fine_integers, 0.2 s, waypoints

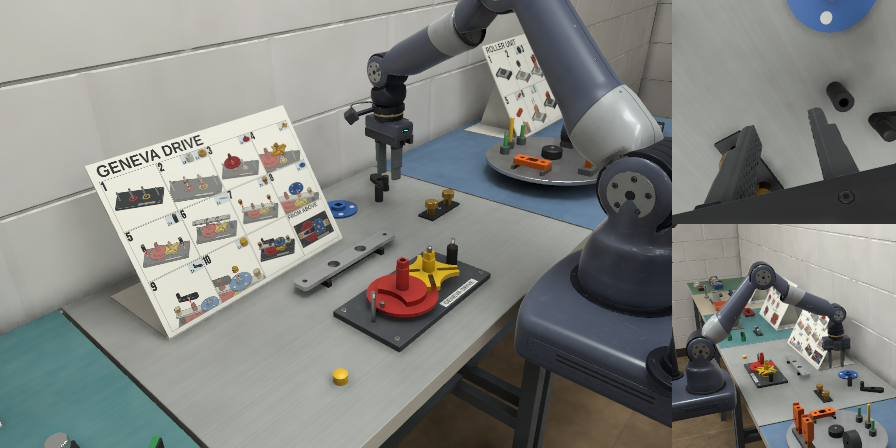R 598 -84 948, -1 0 -100, 97 -23 -1, 40. Base. Camera -114 807 1406, 63 -63 -46, -72 -69 -4
59766,-8356,94782,-24587,-19498,129,3968,0,0,0

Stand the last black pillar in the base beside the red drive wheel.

63248,-10565,93782,-24775,-19348,49,3891,5,42,-5
